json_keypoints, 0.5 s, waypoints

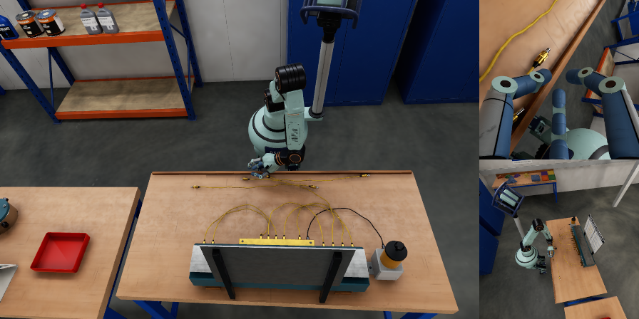R 270 -126 59, -8 -81 -59, -89 -20 40, 21, tips 0 -19 147, 16 9 146, -16 9 147. Base. Camera 1204 -18 1310, -62 -11 -78, -6 99 -10
{"arm": {"points": [280.3, -29.5, 129.9, 288.8, -121.9, 51.1, 251.9, -130.3, 67.8], "thumb": [0.0, -19.2, 147.1], "index": [16.2, 8.9, 146.4], "middle": [-16.1, 8.8, 146.5]}, "base": [0.0, 0.0, 0.000]}

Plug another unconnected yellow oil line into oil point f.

{"arm": {"points": [322.3, -233.3, 135.1, 337.3, -320.5, 51.5, 301.3, -332.4, 67.5], "thumb": [0.0, -18.9, 147.1], "index": [15.5, 9.5, 146.4], "middle": [-16.2, 8.9, 146.5]}}
